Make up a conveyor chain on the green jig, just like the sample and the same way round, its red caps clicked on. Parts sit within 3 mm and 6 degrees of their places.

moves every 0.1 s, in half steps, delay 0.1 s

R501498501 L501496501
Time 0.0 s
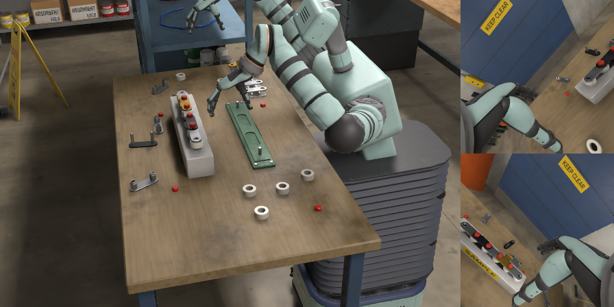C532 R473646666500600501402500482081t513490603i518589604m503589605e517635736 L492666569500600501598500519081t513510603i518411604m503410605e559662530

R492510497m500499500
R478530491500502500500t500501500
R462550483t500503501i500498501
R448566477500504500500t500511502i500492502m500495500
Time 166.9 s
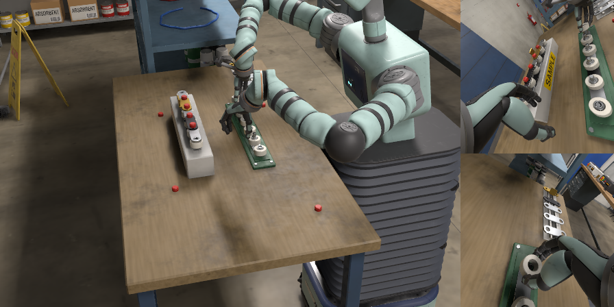C532 R496719692478595478530528591031t514517604i521561605m505559605e520647743 L495700598500600501584500445050t513492605i520430605m505430605e558666526

R501498501
R503500500
R503500500
hold
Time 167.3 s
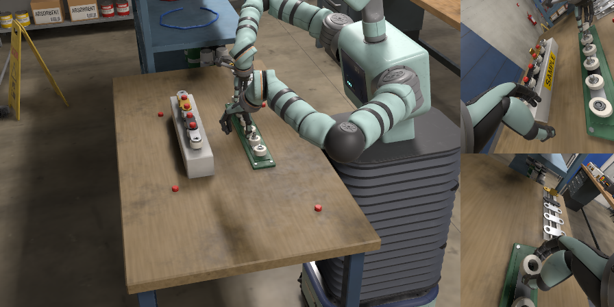C532 R496719692479595478530528591031t514517604i520561605m505559605e521647743 L495700598500600501584500445050t513492605i520430605m505430605e558666526

hold
R503500500
R504500502499500501500
R506498503500500503500
hold
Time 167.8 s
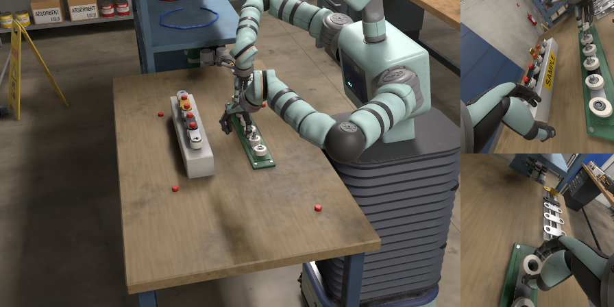C532 R496719692478595478529528591031t514517604i520561605m505559605e521647743 L495700598500600501584500445050t513492605i520430605m505430605e558666526

R503500503t500514497i499492499m500495499
R501502501t500512498i500493499m500497500
R501502499m500496499
hold
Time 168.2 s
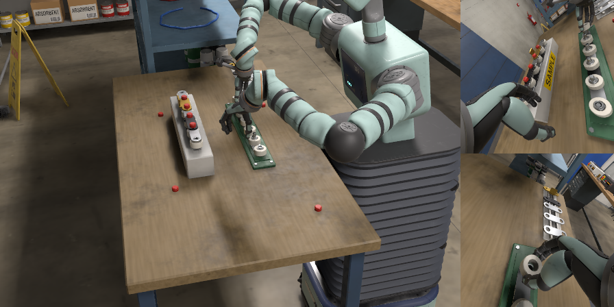C532 R496719692477595478529528591031t513517604i520561605m505560605e521647744 L495700598500600501584500445050t513492605i520430605m505430605e558666526

R500502497504500499500t501513497m500495498
R500502497507500499500t501512498m500496499
R500500497509500497500
R500500497514500495500
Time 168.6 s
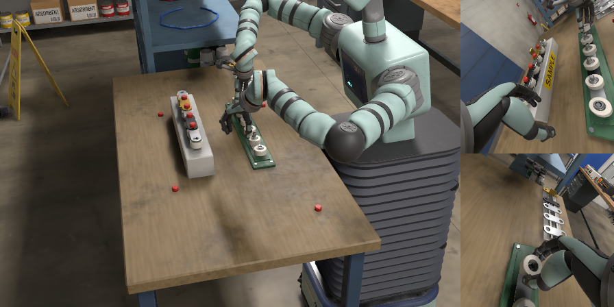C532 R496720692478596481530525592031t513517604i521561605m506560605e520647742 L495700598500600501584500445050t513492605i520430605m505430605e558666526

R502500496519500493500
R503504497516500496500t502512498
R501508499509500497500
R503508500504500499500
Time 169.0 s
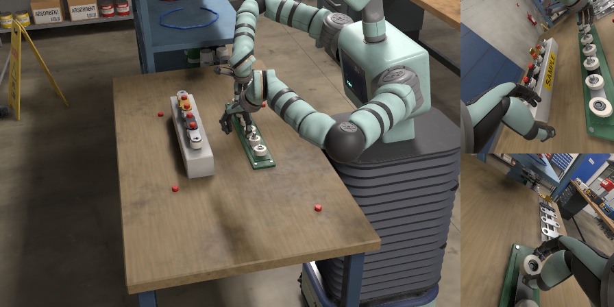C532 R496721691482598492530513594031t513517604i521561605m506560605e516647735 L495700598500600501584500445050t513492605i520430605m505430605e558666526

R503508500503500500500
R503508500
hold
hold
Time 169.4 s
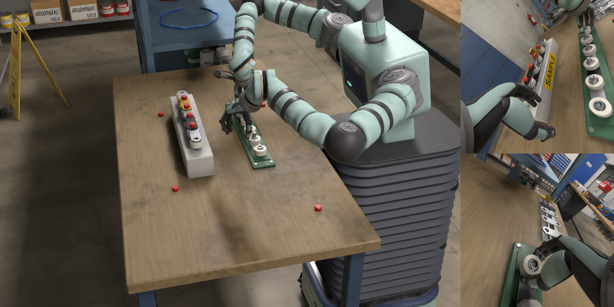C532 R496723691482598494530511595031t513517604i521561605m506560605e515648734 L495700598500600501584500445050t513492605i520430605m505430605e558666526

R501500501t501510498i499494499
Rt500504500i499498500m500499500
Rt500499500i500501500m500501500
R503498500t500499500i500501500
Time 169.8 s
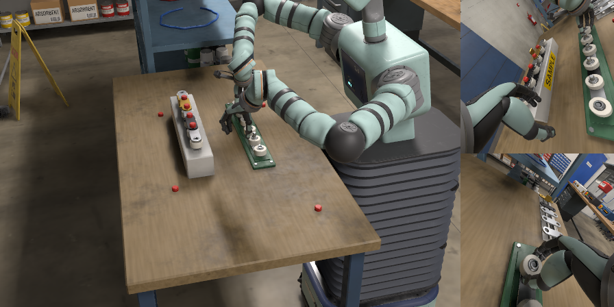C532 R496724691482598494530511595032t513516605i521561606m506560605e515648734 L495700598500600501584500445050t513492605i520430605m505430605e558666526

Rt500499500i500502500m500502500
Rt500498500i500503500m500503500
Rt500495500i500505500m500506500
Rt500493500i500508500m500509500
Rt500495500
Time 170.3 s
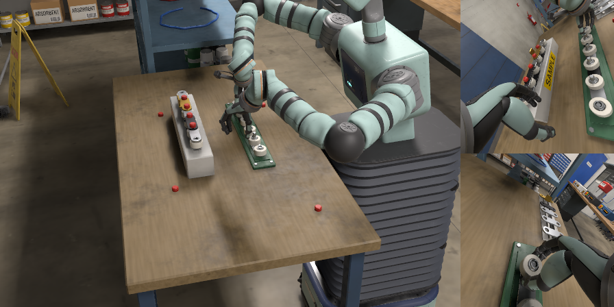C532 R496724691482598494530511595039t513513605i521565606m506564605e515648734 L495700598500600501584500445050t513492605i520430605m505430605e558666526

Ri499503500
hold
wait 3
R501494501
R501474501
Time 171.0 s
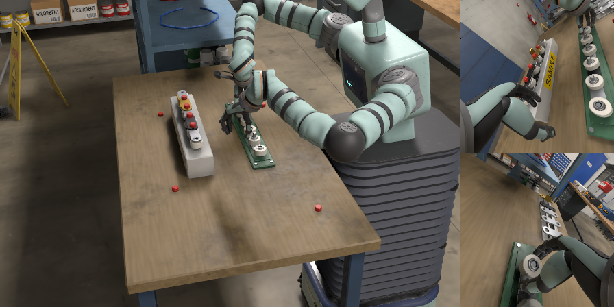C532 R496724691482598494530511595050t513508605i520571606m506571605e515648734 L495700598500600501584500445050t513492605i520430605m505430605e558666526

R501454504t500499500i500501500m500501500
R506452527500492497500
R512460560503486494500t500498500i500502500m500502500
R516472584504482493500t500497500i500503500m500503500
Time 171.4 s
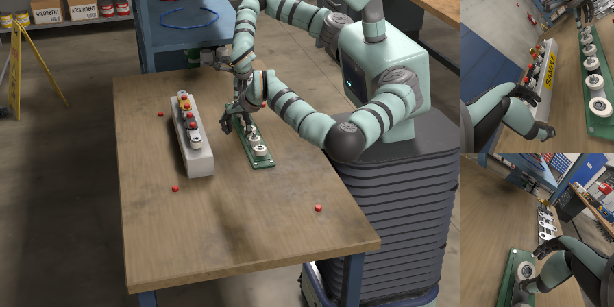C532 R496716694483598494528511595051t513508605i520571606m506571605e518643737 L495700598500600501584500445050t513492605i520430605m505430605e558666526

R516484595506478492500
R514494599506476492500t500497500i500503500m500503500
R514500599506476492500t500497500i500503500m500503500
R515504601506476492500t500496500i500503500m500503500
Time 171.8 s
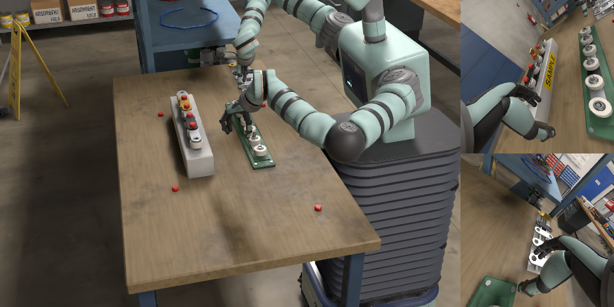C532 R499713714490599494513507599057t513505605i520574606m506574605e531639752 L495700598500600501584500445050t513492605i520430605m505430605e558666526

R515506601507476493500i500503500m500503500
R516508595507476493500t500497500i500503500m500503500
R516508587507478493500t500497500i500503500m500503500
R513510578507482496500
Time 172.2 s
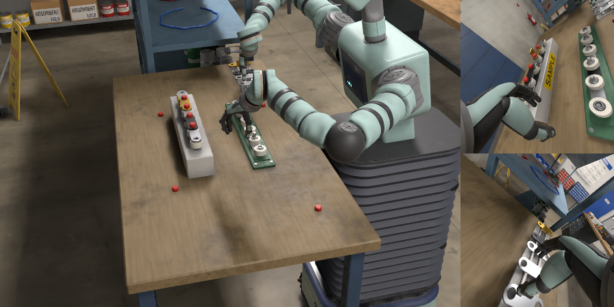C532 R501715735496600497495503600064t513501605i520578606m506578605e549642765 L495700598500600501584500445050t513492605i520430605m505430605e558666526

R511514567507484496500t500498500m500502500
R510516554506488497500
R509514541504490499500
R506512527
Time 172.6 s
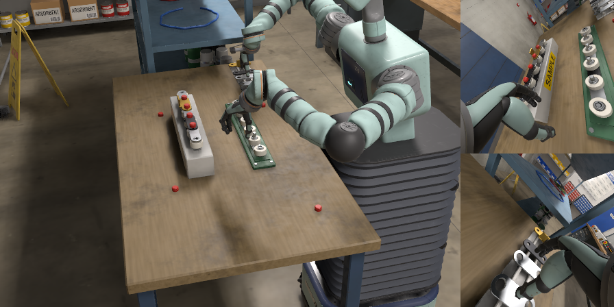C532 R503718751500600501483499599069t513498605i520580606m506580605e561646771 L495700598500600501584500445050t513492605i520430605m505430605e558666526

R504510513503498500500
R504504504
R503498500
hold
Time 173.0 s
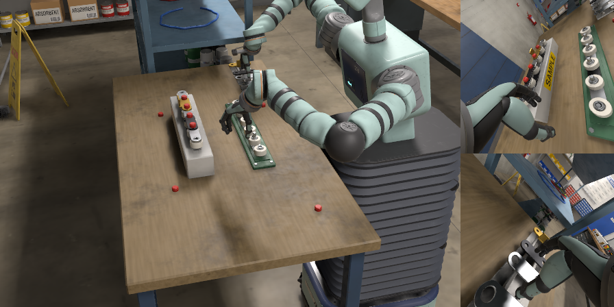C532 R504721755501600502480498598070t513498605i520580606m506581605e563646772 L495700598500600501584500445050t513492605i520430605m505430605e558666526

hold
Ri500501500
Rt500499500i499502500m499496500
Rt500497500i497504500m498481494
Rt500494499i495506499m499462478
Rt500493499i494506498m500463464
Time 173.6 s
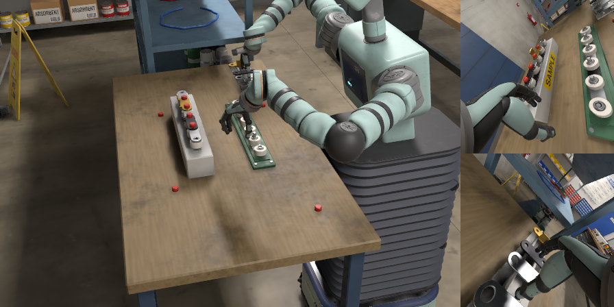C532 R504721755500600502480498598069t513497605i519582606m505574604e563646772 L495700598500600501584500445050t513492605i520430605m505430605e558666526

Rt500494499i498505499m498477467
Rm500492481
Ri498501500m501498491
Ri498500500m501499495
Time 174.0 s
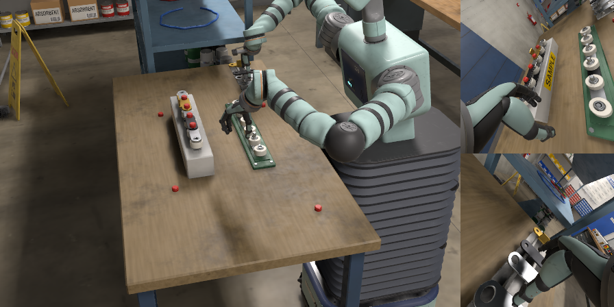C532 R504721755500600502480498598061t513490603i515589604m504537567e563646772 L495700598500600501584500445050t513492605i520430605m505430605e558666526

hold
Rt500504501i499499500
Rt500506502
R501496501t500510503i500495502m500500498
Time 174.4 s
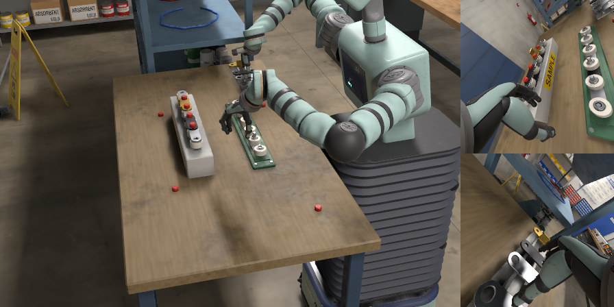C532 R504721755500600502480498598060t513490603i513588604m505536562e563646772 L495700598500600501584500445050t513492605i520430605m505430605e558666526

R503496503500498500500t500506500i500493501m500501500
Rt500506500i500490501
R506496500t500508499i500488500m500500501
Rt500509500i500489500
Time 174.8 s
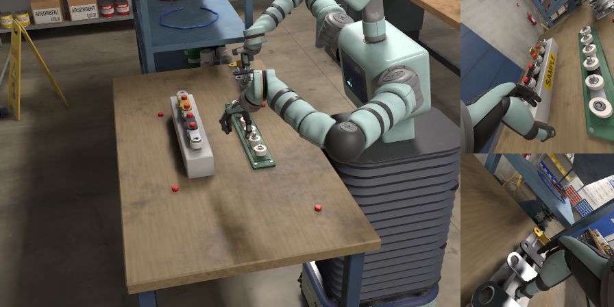C532 R504721755501600502479498598047t513499605i513580606m505537562e564646772 L495700598500600501584500445050t513492605i520430605m505430605e558666526

R503500500t500510500i500489500
R503504500t500500499i500499500
R503512500t500504500i500496500m500500498
R503522497t500500499m500500501
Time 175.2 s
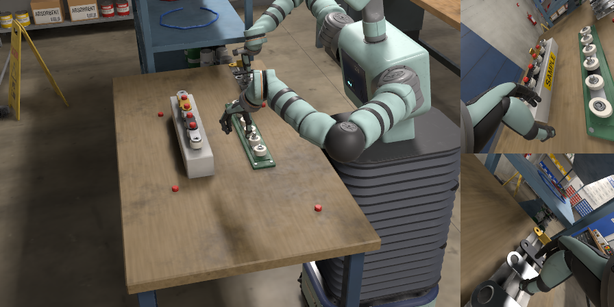C532 R504722755501600502479498598031t513509605i513568606m505537562e564646772 L495700598500600501584500445050t513492605i520430605m505430605e558666526

R503520497t500504500m500500501
R501512499t500504500m500500501
R501504499t500504500i500496499m500500499
Rt500507500i500493499m500500497
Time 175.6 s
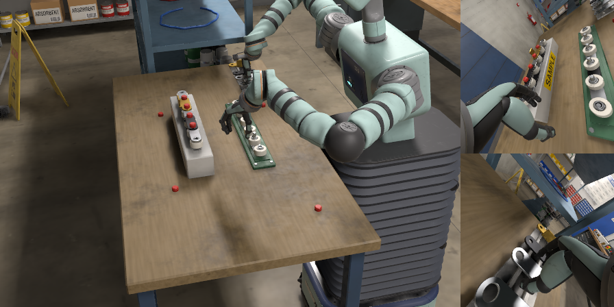C532 R504726755501600502479498598028t513511604i513565606m505536563e561646771 L495700598500600501584500445050t513492605i520430605m505430605e558666526

Rt500501500i500501500m500500499
Rm500500501
hold
R503496500
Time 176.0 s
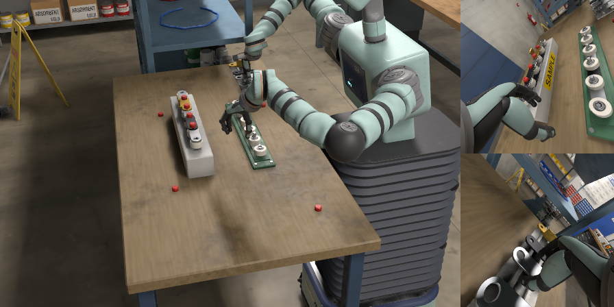C532 R504726755501600502479498598023t513514604i513564605m505536561e561646771 L495700598500600501584500445050t513492605i520430605m505430605e558666526

R504496502t500502500i500498500
Rt500505500i500495500
Rt500505500
Rt500505500i500495500
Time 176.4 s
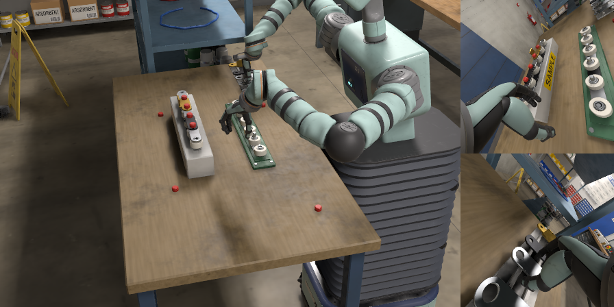C532 R505726755501600502479498598022t513515604i513563605m505537562e562646771 L495700598500600501584500445050t513492605i520430605m505430605e558666526

Rt500504500i500495500
Rt500504500i500495500
Rt500499500i500497500
Rt500503499i500496499m500500499
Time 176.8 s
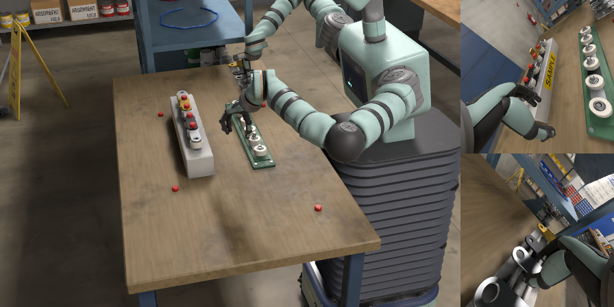C532 R505726755501600502479498598016t513518605i513558606m505537562e562646771 L495700598500600501584500445050t513492605i520430605m505430605e558666526

Rt500507498i500493498m500500497
R503496497i501494498
Rt501508499i501493499m500500497
Rm500500497
hold
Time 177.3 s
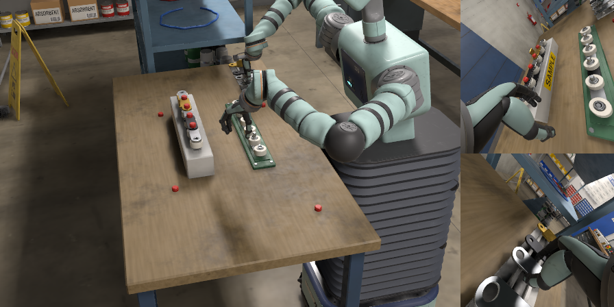C532 R505726755501600502479498598015t513520604i513557605m505537559e562646771 L495700598500600501584500445050t513492605i520430605m505430605e558666526

Rt500507499m500500497
hold
R502488496500502500500
R500472489499506501500i501493498m500501498
R496464476497516500500
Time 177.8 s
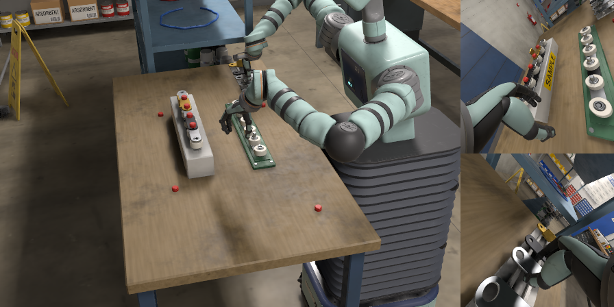C532 R505726755501600502480498598015t513520605i513557606m505537556e562646771 L495700598500600501584500445050t513492605i520430605m505430605e558666526

R496468457496526498500
R494476447494534500500
R495482445494536500500
R495484442494536500500
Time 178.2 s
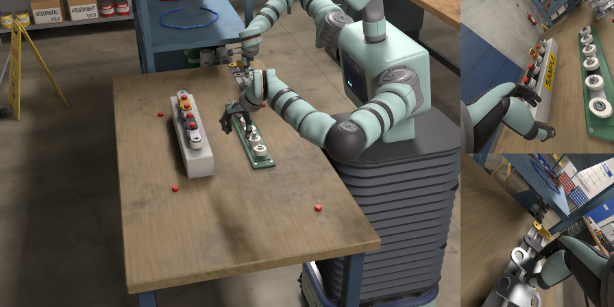C532 R504720747500600499498501600015t513520605i513557605m505538554e555644769 L495700598500600501584500445050t513492605i520430605m505430605e558666526

R495484442494536500500
R495484442494536500500
R493482443494536503500
R495484445494536503500
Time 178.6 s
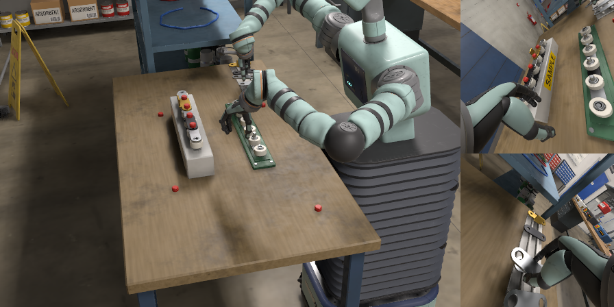C532 R502717734500600495525505597015t513520605i513557605m505538554e543642762 L495700598500600501584500445050t513492605i520430605m505430605e558666526

R496486446494536503500
R496486446494536503500
R497486445494536503500
R496488443493534504500
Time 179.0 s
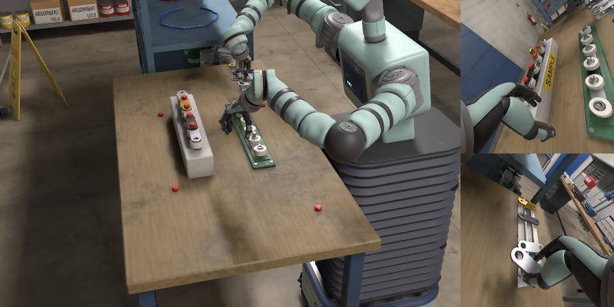C532 R501715722495600492551509585015t513520605i513557605m505538554e535642757 L495700598500600501584500445050t513492605i520430605m505430605e558666526

R496488443493534504500
R496488443496536504500
R496490443496536504500
R496490443496536504500
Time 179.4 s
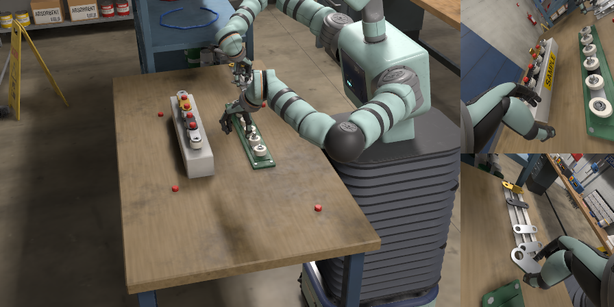C532 R500713709490599490572514568015t513520605i513557605m505538554e529644751 L495700598500600501584500445050t513492605i520430605m505430605e558666526

R496490446494536505500
R496492446496536507500
R496492446497536506500t501508498
R497494448497532506500
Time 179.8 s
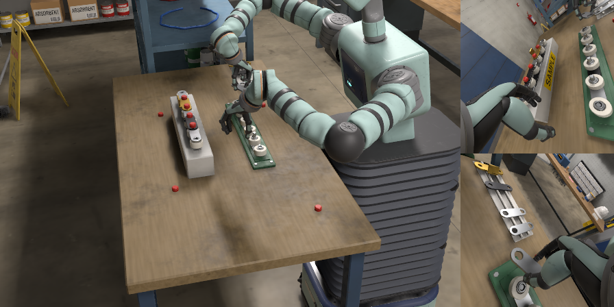C532 R499711697484598491587519545015t513520605i513557605m505538554e523647747 L495700598500600501584500445050t513492605i520430605m505430605e558666526

R497498453497528506500
R500500462498524504500
R499502470497520503500
R498504480497514503500
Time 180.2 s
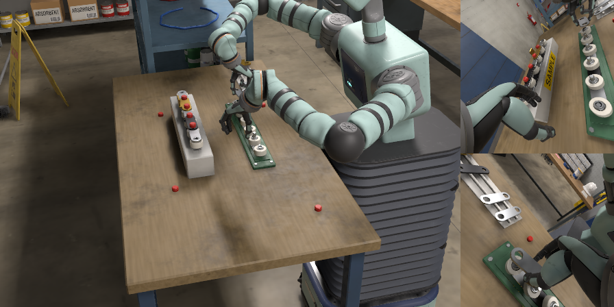C532 R498711687479598494594522525015t513520604i513557605m505538554e519650742 L495700598500600501584500445050t513492605i520430605m505430605e558666526

R500506489500508503500
R502504493
hold
hold
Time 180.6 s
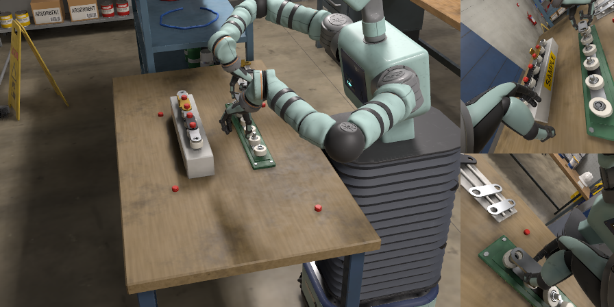C532 R497713684477597495595524518015t513520604i513557605m505538554e518652741 L495700598500600501584500445050t513492605i520430605m505430605e558666526

hold
R503500500504500502500
R504502499510500505500
R506506497513500505500
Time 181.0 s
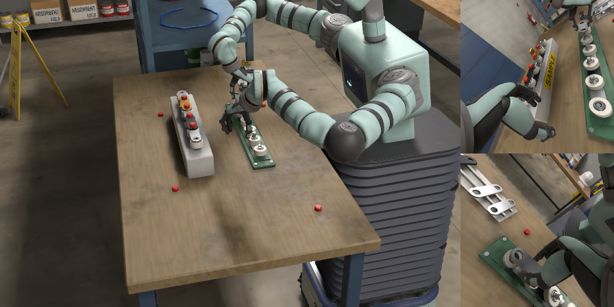C532 R497713684476597497595524518015t513520604i513557605m505538554e517652740 L495700598500600501584500445050t513492605i520430605m505430605e558666526

R507512496511500503500t501507499
R506516497
R504516499501500501500
R503512500
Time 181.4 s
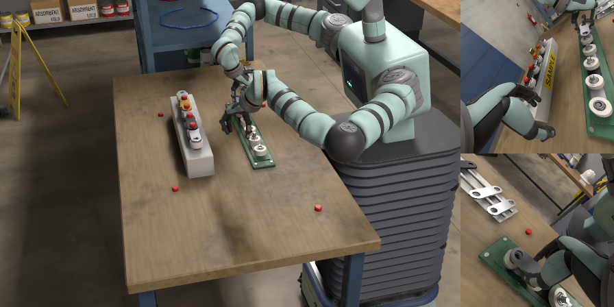C532 R498717683474596503595525520015t513520604i513557605m505538554e516653738 L495700598500600501584500445050t513492605i520430605m505430605e558666526

R504506502
R503502500
R500500500
R499500501
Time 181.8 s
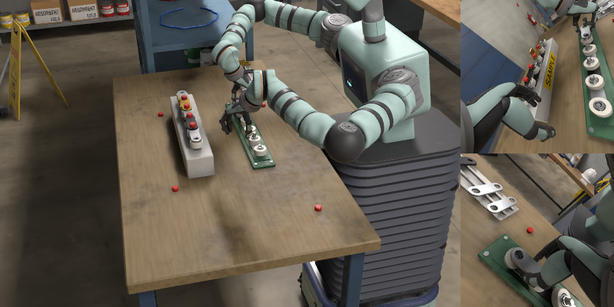C532 R498719683473596503595525520015t513520605i513557605m505538554e515654738 L495700598500600501584500445050t513492605i520430605m505430605e558666526

R497498500
R496498498501500499500
R496498498502500493500
R496498498503498483500
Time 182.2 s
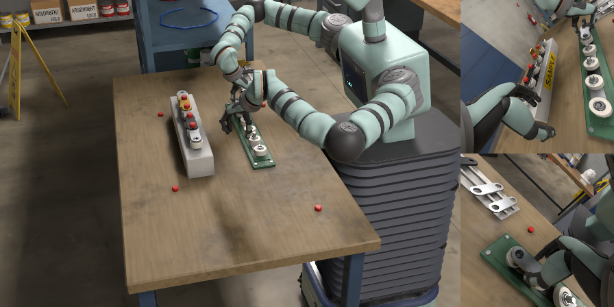C532 R497719683475597504595524520015t513521604i513558605m505538554e515654737 L495700598500600501584500445050t513492605i520430605m505430605e558666526

R496500498505500476500
R496500498505500473500
R499500501506500472500
R501500501503500480500
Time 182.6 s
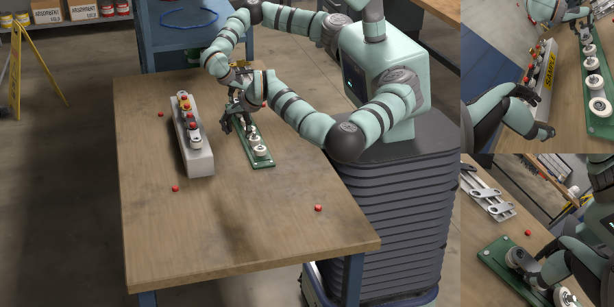C532 R497720683493599508598505521014t513521604i513559605m505538554e512655732 L495700598500600501584500445050t513492605i520430605m505430605e558666526

hold
R503496500
hold
Rt500504499i500494499
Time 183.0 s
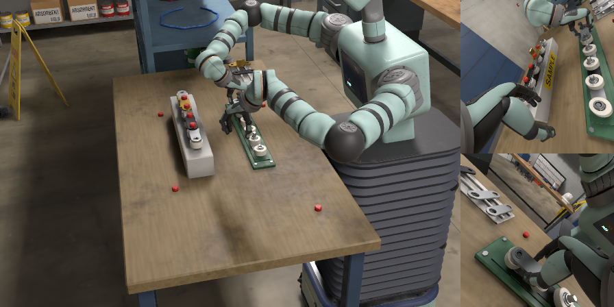C532 R497720683499600509598499521015t513521605i513558605m505538554e511655729 L495700598500600501584500445050t513492605i520430605m505430605e558666526

Rt500501500i500498500
R503496500t500499500i500501500
Rt500499500i500501500
Rt500498500i500502500
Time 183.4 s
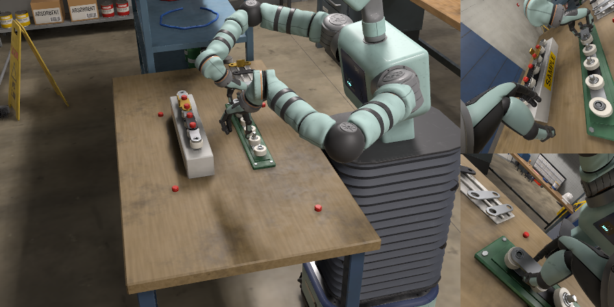C532 R497720683499600509598499521017t513519605i513559606m505538554e511655729 L495700598500600501584500445050t513492605i520430605m505430605e558666526

Rt500498500i500503500
Rt500495500i500506500m500500501
Rt500495500m500499504
Rm500499506
Rm500499506
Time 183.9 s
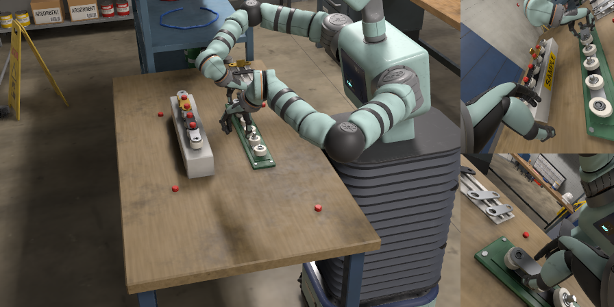C532 R497720683499600509598499521023t513515605i513565606m505537555e511655729 L495700598500600501584500445050t513492605i520430605m505430605e558666526

Rm500500504
hold
Rm500500501
Rm500500501
R503492500
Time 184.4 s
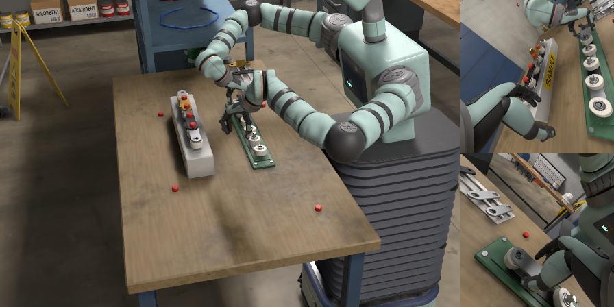C532 R497720683499600509598499521025t513513605i513566606m505536562e511655729 L495700598500600501584500445050t513492605i520430605m505430605e558666526

R503476506500504500500
R505460514500510500500t500499500
R509466530500522500500
R511478544497532500500
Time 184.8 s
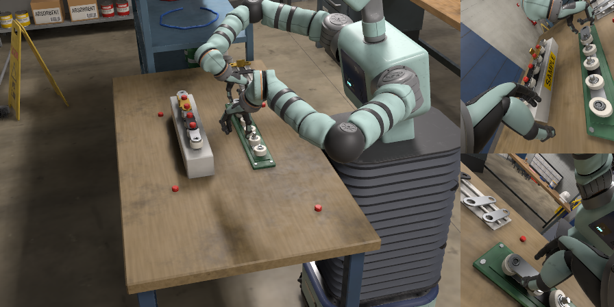C532 R497714685499600509599499515026t513513605i513566606m505536562e512653731 L495700598500600501584500445050t513492605i520430605m505430605e558666526

R513486548497538500500
R513490548499538499500i500501500
R511494547499538499500
R510496546497536500500t500499500
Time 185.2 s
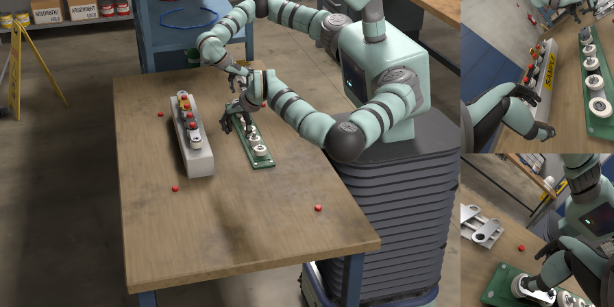C532 R500712696502600507599499487026t513513605i513566606m505537562e520653744 L495700598500600501584500445050t513492605i520430605m505430605e558666526

R510498546497536500500
R511498547497538500500i500501500
R513500548497538500500
R511500547499538501500t500499500
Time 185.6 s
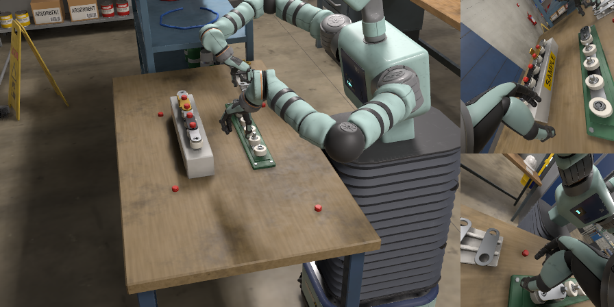C532 R501712706503600504591499459027t513512605i513567606m505537562e529653755 L495700598500600501584500445050t513492605i520430605m505430605e558666526

R510500546499538501500
R510500546499536501500
R510500546499536501500
R511502544499538501500t500499500i500501500
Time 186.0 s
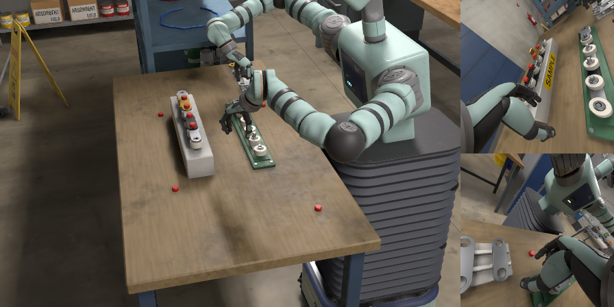C532 R503713716503600501576499435028t513511605i513567606m505537562e540651763 L495700598500600501584500445050t513492605i520430605m505430605e558666526

R513502546499538501500
R513504548499536501500
R514504547499536501500
R514506544499538501500t500499500i500501500
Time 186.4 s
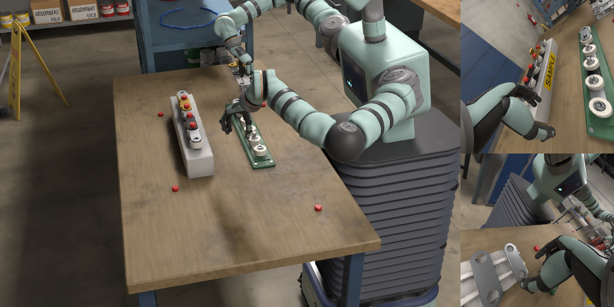C532 R505714726502600499555498416029t513511605i513568606m505537562e551649768 L495700598500600501584500445050t513492605i520430605m505430605e558666526

R513508543499536501500
R513510543500534503500
R510512537500530503500
R509512527499524501500
